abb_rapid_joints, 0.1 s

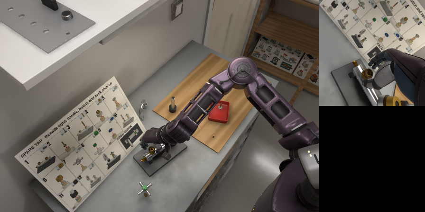R joints 110 18 -120 107 -119 55 -90, 516 27 92, 0 0 -100, 97 23 0, 36, tips 12 15 104, 20 63 105, 5 64 105, -8 34 55, -18 33 50. Torso joints 691. Base. Camera 193 365 965, 39 -47 -79, -78 -63 -1
MoveAbsJ [110.5,17.8,-120.3,107.1,-119.3,55.3,-89.5], vmax, fine, tool0;
g_MoveTo 36.3;
Set_thumb [12.2,14.6,104.4];
Set_index [19.6,63.5,105.5];
Set_middle [5.4,63.5,105.1];
Set_ring [-8.5,34.0,55.2];
Set_little [-18.1,33.0,50.2];
Set_torso [691.4];
Set_base [0.0,0.0,0.0];

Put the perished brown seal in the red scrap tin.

MoveAbsJ [110.3,17.9,-120.4,107.0,-119.5,55.1,-89.6], vmax, fine, tool0;
g_MoveTo 29.4;
Set_thumb [12.2,19.6,104.4];
Set_index [19.6,58.5,105.5];
Set_middle [5.4,58.5,105.1];
Set_ring [-8.6,33.8,54.6];
Set_little [-17.9,33.0,49.7];
